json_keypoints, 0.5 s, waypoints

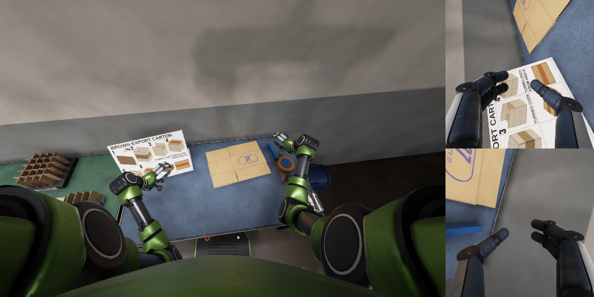R 660 -329 203, 74 50 -45, 28 38 88, 36, tips 0 -27 145, 12 27 146, -12 26 146. L 443 297 221, 73 -51 -45, -39 23 -89, 36, tips 0 26 145, 12 -27 146, -12 -26 146. Base. Head 0 57. Camera 103 0 961, 54 0 -84, 0 -100 0
{"right": {"points": [571.0, -388.2, 257.0, 652.1, -339.5, 178.1, 667.8, -318.1, 227.2], "thumb": [0.0, -26.5, 145.3], "index": [11.5, 26.9, 146.2], "middle": [-11.5, 26.0, 146.3]}, "left": {"points": [355.6, 357.8, 275.0, 432.7, 303.1, 196.1, 454.2, 290.1, 245.7], "thumb": [0.0, 26.3, 145.1], "index": [11.5, -26.5, 146.3], "middle": [-11.5, -26.2, 146.2]}, "base": [0.0, 0.0, 0.000], "head": [0.000, 0.996]}

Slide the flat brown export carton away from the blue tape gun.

{"right": {"points": [577.7, -347.2, 200.7, 650.0, -328.9, 104.4, 674.2, -313.7, 134.4], "thumb": [0.0, -18.7, 145.8], "index": [11.5, 20.9, 146.2], "middle": [-11.5, 18.1, 147.1]}, "left": {"points": [433.1, 206.5, 219.3, 491.0, 190.6, 113.5, 523.2, 191.5, 138.8], "thumb": [0.0, 18.7, 145.6], "index": [11.5, -18.3, 147.0], "middle": [-11.5, -18.3, 147.0]}, "base": [0.0, -0.1, 0.000], "head": [0.003, 0.996]}
